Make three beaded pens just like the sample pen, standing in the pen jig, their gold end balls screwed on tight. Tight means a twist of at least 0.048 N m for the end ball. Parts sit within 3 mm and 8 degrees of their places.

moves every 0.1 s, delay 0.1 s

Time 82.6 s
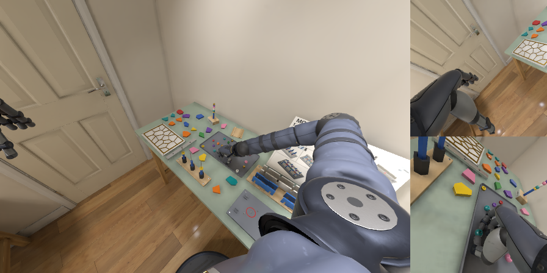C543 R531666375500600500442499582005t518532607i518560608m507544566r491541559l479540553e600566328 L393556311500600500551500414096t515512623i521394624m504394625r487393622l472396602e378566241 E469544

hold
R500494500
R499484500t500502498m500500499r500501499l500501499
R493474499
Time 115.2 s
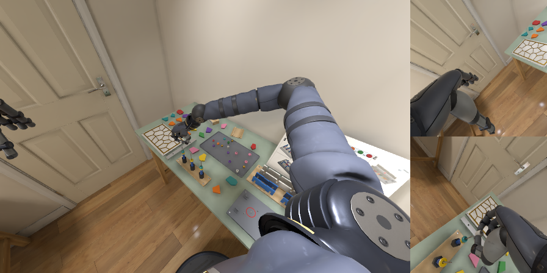C543 R474626371499600500409500542003t518533606i518558608m506544564r490542558l478541552e569548344 L393556311500600500551500414096t515512623i521394624m504394625r487393622l472396602e378566241 E469544

R500510500
R500510500
R500515500
R500520500
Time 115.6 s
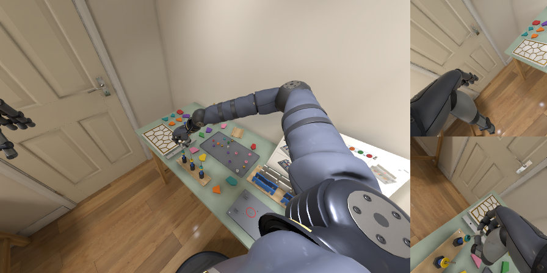C543 R474631371499600499409500542003t518533606i518558608m506544564r490542558l478541552e568551345 L393556311500600500551500414096t515512623i521394624m504394625r487393622l472396602e378566241 E469544

R500522500e493509502
R501520500t501503499r500501500e495506501
R501511500
hold
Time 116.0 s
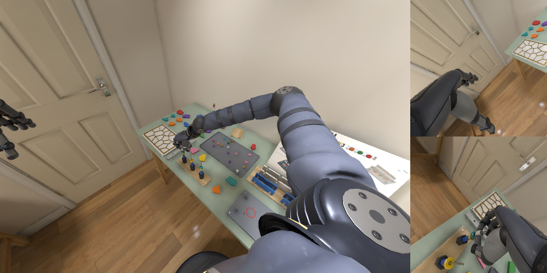C543 R475640371500600499409500542003t518533606i518558608m506544564r490542558l478541552e566554345 L393557311500600500551500414096t515512623i521394624m504394625r487393622l472396602e378566241 E469544

R500499500
hold
Rt500502499i500496498
Rt500501500i500499500
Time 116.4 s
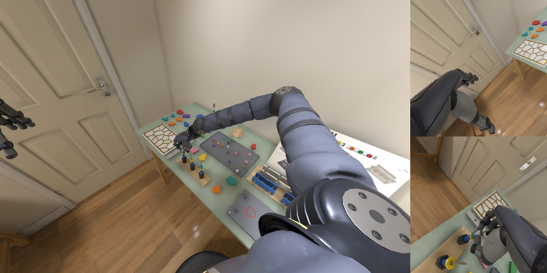C543 R475640371499600500409500542003t518533606i518558608m506544564r490543558l478541552e566554345 L393556311500600500551500414096t515512623i521394624m504394625r487393622l472396602e378566241 E469544

R500501500t500499500i500501500
Rt500497500i500502500
R500497500t500496500i500503499
R500485500t500495500i500504499
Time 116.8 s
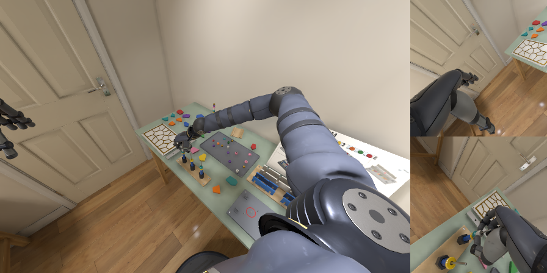C543 R475640371499600500409500542006t519531606i518560608m506544564r490543558l478541552e566554345 L393556311500600500551500414096t515512623i521394624m504394625r487393622l472396602e378566241 E469544

R500473500t499495500i499508499m500499504r500498503l500499502
R501469500500501500500t499497500m500499507r500498504l501497503
R505472503500503500500i499504500m500499507r500499503l501497504
R516484511500508500500m500500505r500500502
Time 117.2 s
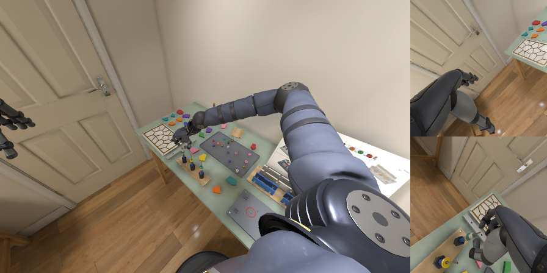C543 R475629371499600500410499543015t518526607i517568607m506543570r490541561l479539555e569549344 L393556311500600500551500414096t515512623i521394624m504394625r487393622l472396602e378566241 E469544

R528497521500512499500m500500503r500500502e517496495
R536508527500516499500l500500502e520501494
R540514530500518500500r500500502e522506493
R542518530500519500500r500500502e521509493
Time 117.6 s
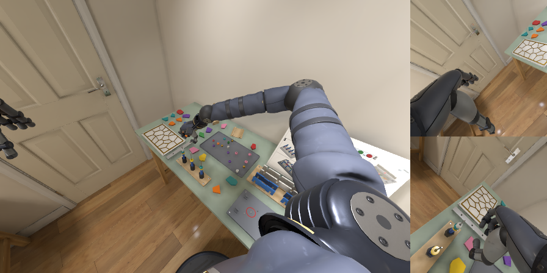C543 R487629380500600500420500560015t518526607i517568607m506543573r490541563l479538557e578549341 L394557311500600500551500414096t515512623i521394624m504394625r487393622l472396602e378566241 E469544

R542518530500519500500r500500502l500501501e517511494
R541519530500519500500r500500502e513509495
R541520530500519499500m500501501l500501501
R540520530500518499500
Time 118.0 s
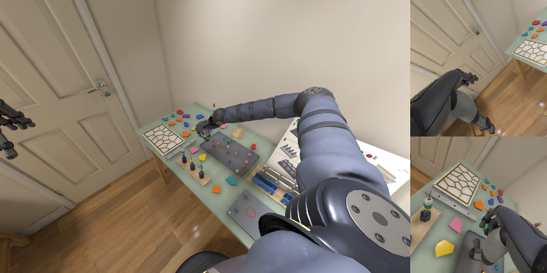C543 R505637393499600499440500580015t518526607i517568607m506543574r490541566l479539559e584553339 L393556311500600500551500414096t515512623i521394624m504394625r487393622l472396602e378566241 E469544

R540521529501518500500
R540522529501519500500
R540522529500519499500e497509501
R538522529500519499500
